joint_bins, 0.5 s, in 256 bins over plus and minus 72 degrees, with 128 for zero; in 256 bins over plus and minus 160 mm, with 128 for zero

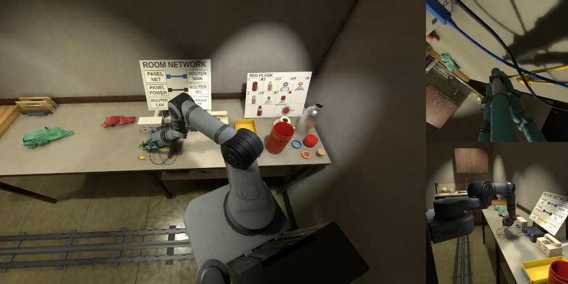R joints 16 -40 86 85 -29 -59 113, 647 326 54, 36 76 -54, -23 -49 -84, 18. Torso joints 916. Base. Camera 5 141 897, 50 -21 -84, -39 -92 0

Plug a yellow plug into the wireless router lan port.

127 96 119 166 202 99 123 0 128 128 128 128
